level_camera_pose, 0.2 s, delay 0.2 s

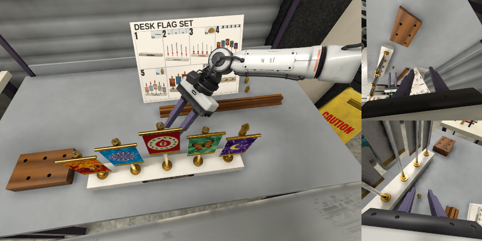R -29 473 292, -54 77 -35, -54 0 84, 41. L -472 290 243, 45 74 50, -75 0 66, 51. Base. Head -10 55. Camera 553, 0 82 57, 100 0 0
R493618323446577465446500584041 L382573311545574550425500566051 B500500500 E500500

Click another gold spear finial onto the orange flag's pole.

R493623321446577465446500584041
